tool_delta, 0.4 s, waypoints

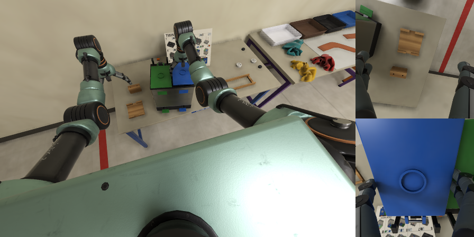R 28 553 571, 2 100 0, -100 2 -8, 126, tips 0 -76 145, 12 69 146, -12 68 146. L -358 551 453, 2 100 -7, -88 -1 -47, 126, tips 0 84 141, 12 -83 141, -12 -83 142. Base. Camera 872, 0 91 41, 100 0 0

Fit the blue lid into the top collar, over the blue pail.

R500500506500500500486t500521506i500485503m500485503 L500500506500500500500t500499500i500499500m500500500 B500500500
